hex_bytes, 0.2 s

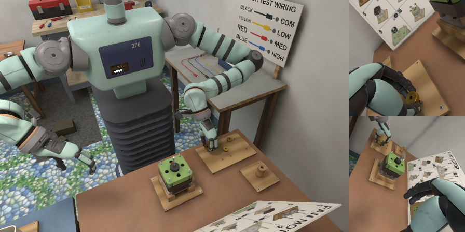R -274 452 324, 0 100 0, 100 0 -8, 65, tips 12 1 104, 20 78 105, 5 79 105. L 96 624 528, 0 100 0, -58 0 82, 15, tips 13 -25 104, 20 -52 105, 6 -51 105. Base. Camera 664, -3 66 75, 100 5 0

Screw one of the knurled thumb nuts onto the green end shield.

80080080080080080032280080080080080080080080080080C7FF76F800800800FFF800800800800800800800800800800800800
